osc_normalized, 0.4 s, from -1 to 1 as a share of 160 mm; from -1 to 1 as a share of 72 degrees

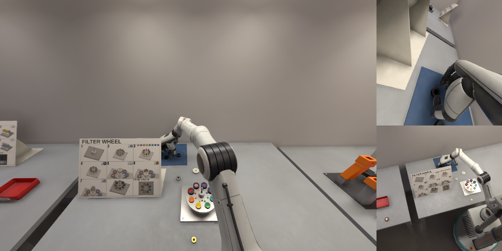R 728 294 21, 0 0 -100, 30 95 0, 21, tips 24 36 155, 24 97 157, 9 62 105, -14 57 94, -30 55 84. Base. Camera 34 155 629, 88 -2 -47, -3 -100 0

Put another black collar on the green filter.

[-0.012, -0.001, -0.054, 0.000, 0.000, 0.000, 0.69, 0.000, 0.000, 0.000, 0.000, 0.000, 0.000, 0.000, 0.000, 0.000, 0.000, 0.000, 0.000, 0.000, 0.000, 0.000, 0.000, 0.000, 0.000]
